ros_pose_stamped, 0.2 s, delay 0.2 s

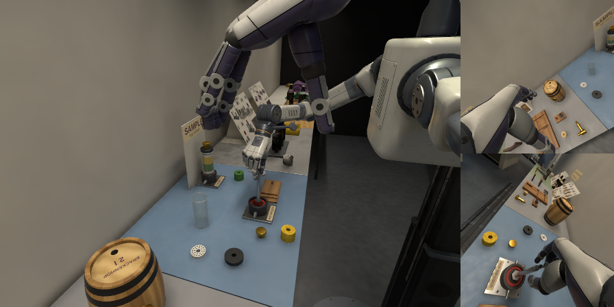R 457 -17 174, 1 -2 -100, 24 97 -1, 15, tips 15 26 125, 15 69 125, 6 43 74, -10 41 65, -22 39 60. L 332 469 532, 0 0 -100, -100 0 0, 96, tips 15 12 123, 21 -106 124, 4 -106 125, -13 -107 122, -28 -104 102. Base. Camera 283 722 608, 32 -85 -42, -94 -34 -4
right_pose: {position: {x: 0.4566, y: -0.0170, z: 0.1744}, orientation: {x: 0.119, y: 0.993, z: -0.007, w: 0.004}}
right_gripper: {position: 0.0154}
right_thumb: {thumb_x: 0.0147, thumb_y: 0.0257, thumb_z: 0.1246}
right_index: {index_x: 0.0155, index_y: 0.0688, index_z: 0.1254}
right_middle: {middle_x: 0.0061, middle_y: 0.0432, middle_z: 0.0742}
right_ring: {ring_x: -0.0100, ring_y: 0.0407, ring_z: 0.0654}
right_little: {little_x: -0.0217, little_y: 0.0388, little_z: 0.0596}
left_pose: {position: {x: 0.3318, y: 0.4695, z: 0.5322}, orientation: {x: -0.707, y: 0.707, z: 0.000, w: 0.000}}
left_gripper: {position: 0.0960}
left_thumb: {thumb_x: 0.0150, thumb_y: 0.0120, thumb_z: 0.1231}
left_index: {index_x: 0.0211, index_y: -0.1057, index_z: 0.1242}
left_middle: {middle_x: 0.0040, middle_y: -0.1062, middle_z: 0.1253}
left_ring: {ring_x: -0.0126, ring_y: -0.1069, ring_z: 0.1215}
left_little: {little_x: -0.0282, little_y: -0.1044, little_z: 0.1022}
base: {forward: 0.0000, left: 0.0000, turn_left: 0.000}

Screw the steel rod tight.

right_pose: {position: {x: 0.4567, y: -0.0167, z: 0.1747}, orientation: {x: -0.261, y: 0.965, z: -0.005, w: 0.003}}
right_gripper: {position: 0.0152}
right_thumb: {thumb_x: 0.0148, thumb_y: 0.0251, thumb_z: 0.1246}
right_index: {index_x: 0.0154, index_y: 0.0685, index_z: 0.1253}
right_middle: {middle_x: 0.0058, middle_y: 0.0437, middle_z: 0.0738}
right_ring: {ring_x: -0.0100, ring_y: 0.0408, ring_z: 0.0650}
right_little: {little_x: -0.0216, little_y: 0.0388, little_z: 0.0595}
left_pose: {position: {x: 0.3321, y: 0.4696, z: 0.5321}, orientation: {x: -0.707, y: 0.707, z: 0.000, w: 0.000}}
